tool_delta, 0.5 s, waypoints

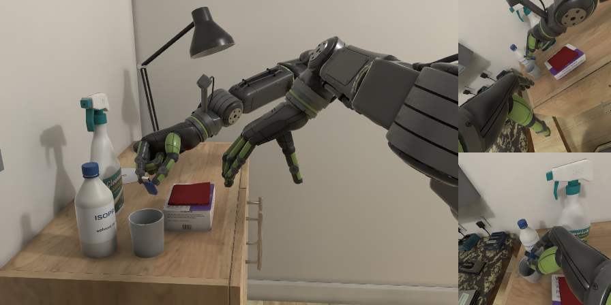R -150 273 674, -18 60 -78, -98 -1 22, 5, tips 15 32 124, 16 59 126, 7 45 63, -10 42 56, -22 41 51. L 60 255 631, 0 100 0, 100 0 -7, 96, tips 15 12 123, 21 -106 124, 4 -106 125, -13 -107 122, -28 -104 102. Camera 405, 0 32 95, 100 0 0

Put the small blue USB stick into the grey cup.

R504500508498504503495t502516495i502485495m500500500r500500500l500500500 L500500500500500500500
